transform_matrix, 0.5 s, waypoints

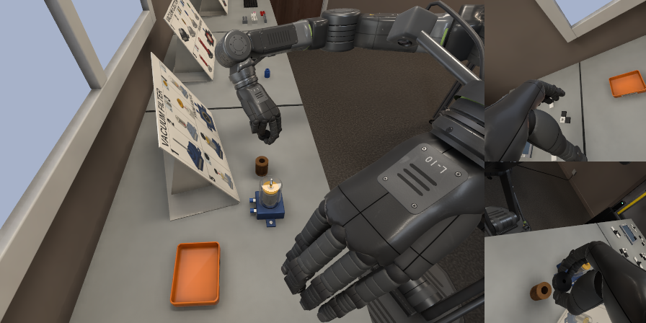R 461 -399 996, 0 0 -100, -24 97 0, 25, tips 15 25 124, 24 66 125, 5 65 125, -10 43 56, -22 41 51. L 583 -15 1200, 0 0 -100, -100 0 0, 96, tips 15 12 123, 21 -106 124, 4 -106 125, -13 -107 122, -28 -104 102. Camera 716 47 1457, -26 -62 -74, -91 42 -3
right matrix: -0.972 -0.236 0.003 0.461 -0.236 0.972 0.003 -0.399 -0.004 0.002 -1.000 0.996; gripper: 0.025; thumb: 0.015 0.025 0.124; index: 0.024 0.066 0.125; middle: 0.005 0.065 0.125; ring: -0.010 0.043 0.056; little: -0.022 0.041 0.051
left matrix: 0.001 -1.000 0.001 0.583 -1.000 -0.001 0.002 -0.015 -0.002 -0.001 -1.000 1.200; gripper: 0.096; thumb: 0.015 0.012 0.123; index: 0.021 -0.106 0.124; middle: 0.004 -0.106 0.125; ring: -0.013 -0.107 0.122; little: -0.028 -0.104 0.102

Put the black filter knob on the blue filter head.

right matrix: -0.842 -0.539 0.002 0.490 -0.539 0.842 -0.003 -0.324 0.000 -0.003 -1.000 1.010; gripper: 0.011; thumb: 0.017 0.052 0.115; index: 0.022 0.052 0.121; middle: 0.005 0.053 0.120; little: -0.021 0.041 0.052
left matrix: 0.000 -1.000 -0.003 0.584 -1.000 0.000 0.001 -0.015 -0.001 0.003 -1.000 1.200
